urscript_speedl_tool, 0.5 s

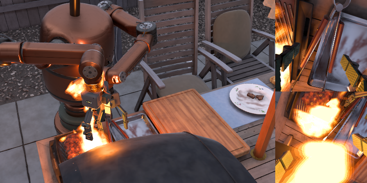R -155 796 815, 0 100 0, 37 0 93, 138. L -125 999 996, 13 95 -28, 91 -1 40, 102. Camera 1064, -1 62 79, 100 2 0

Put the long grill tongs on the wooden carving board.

speedl(in_tool([0.000, 0.000, 0.000, 0.00, 0.00, 0.00]), a=5) # right
rq_move(0) # right
speedl(in_tool([-0.001, 0.000, 0.003, 0.00, 0.00, 0.00]), a=5) # left
rq_move(67) # left
